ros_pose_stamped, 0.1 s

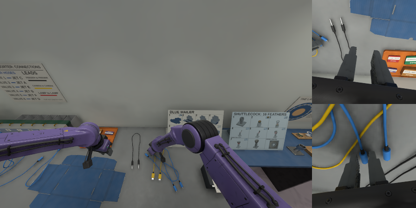R 536 33 24, 27 26 -93, -69 72 0, 20. L 416 262 240, 16 -3 -99, 16 99 -1, 29. Base. Head 0 38. Camera 137 0 787, 79 0 -62, 0 -100 0
right_pose: {position: {x: 0.5361, y: 0.0328, z: 0.0242}, orientation: {x: -0.366, y: 0.911, z: 0.070, w: 0.178}}
right_gripper: {position: 0.0202}
left_pose: {position: {x: 0.4160, y: 0.2623, z: 0.2405}, orientation: {x: 0.082, y: 0.993, z: -0.009, w: 0.083}}
left_gripper: {position: 0.0295}
base: {forward: 0.0000, left: 0.0000, turn_left: 0.000}
head: {pan: 0.000, tilt: 0.665}

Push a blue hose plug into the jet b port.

right_pose: {position: {x: 0.5381, y: 0.0340, z: 0.0170}, orientation: {x: -0.366, y: 0.911, z: 0.070, w: 0.180}}
left_pose: {position: {x: 0.4159, y: 0.2623, z: 0.2405}, orientation: {x: 0.082, y: 0.993, z: -0.010, w: 0.083}}
head: {pan: -0.001, tilt: 0.664}
